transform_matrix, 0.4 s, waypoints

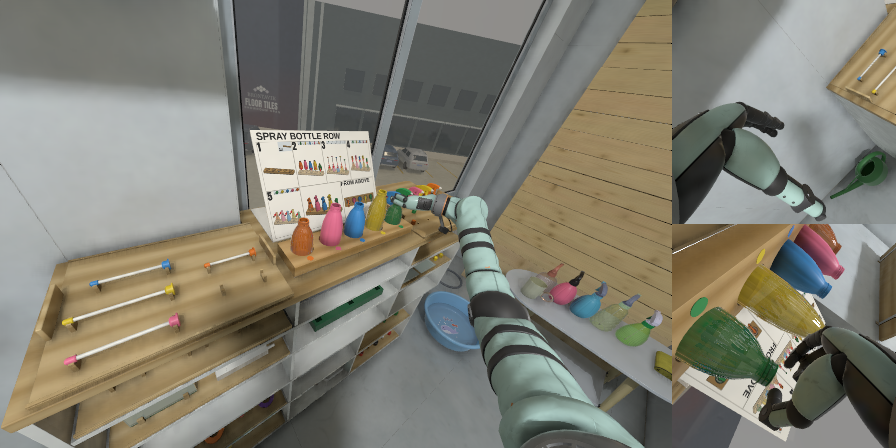R 661 -589 120, 97 -14 -22, 17 98 9, 17, tips 14 19 91, 14 60 91, 6 37 62. L 411 372 336, 0 0 -100, -100 0 0, 81, tips 13 10 103, 18 -89 104, 3 -90 105. Base. Head -31 19. Camera 226 -49 414, 68 -49 -55, -50 -85 15
right matrix: -0.198 0.167 0.966 0.661 0.125 0.982 -0.144 -0.589 -0.972 0.092 -0.216 0.120; gripper: 0.017; thumb: 0.014 0.019 0.091; index: 0.014 0.060 0.091; middle: 0.006 0.037 0.062
left matrix: -0.002 -1.000 0.002 0.411 -1.000 0.002 0.003 0.372 -0.003 -0.002 -1.000 0.336; gripper: 0.081; thumb: 0.013 0.010 0.103; index: 0.018 -0.089 0.104; middle: 0.003 -0.090 0.105
base: 0.000 0.000 0.000
head: -0.548 0.337

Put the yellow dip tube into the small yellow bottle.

right matrix: -0.204 0.172 0.964 0.652 0.134 0.980 -0.146 -0.584 -0.970 0.099 -0.222 0.131; gripper: 0.020; thumb: 0.014 0.017 0.091; index: 0.014 0.062 0.091
